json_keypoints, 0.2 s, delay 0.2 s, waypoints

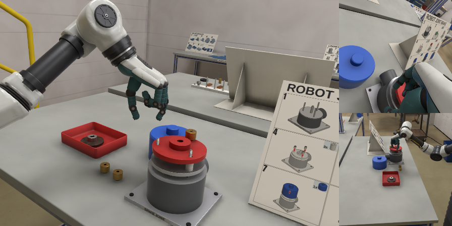R 532 -524 173, 0 0 -100, 67 -75 0, 22, tips 15 21 124, 15 73 125, 7 43 74, -10 40 66, -21 39 60. Base. Camera 80 -902 387, 77 54 -33, 60 -80 8
{"arm": {"points": [532.3, -523.5, 292.8, 518.1, -508.0, 172.8, 546.4, -539.7, 172.9], "thumb": [14.7, 20.8, 124.1], "index": [15.2, 73.1, 125.5], "middle": [6.6, 43.5, 74.1], "ring": [-10.2, 40.3, 65.9], "little": [-21.0, 39.0, 59.7]}, "base": [0.0, 0.0, 0.000]}

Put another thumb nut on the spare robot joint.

{"arm": {"points": [514.3, -495.5, 261.7, 495.6, -483.7, 141.8, 531.3, -506.4, 141.5], "thumb": [14.9, 20.7, 124.1], "index": [15.1, 72.7, 124.7], "middle": [6.6, 43.5, 74.2], "little": [-21.1, 39.1, 59.1]}, "base": [0.4, 0.1, 0.000]}
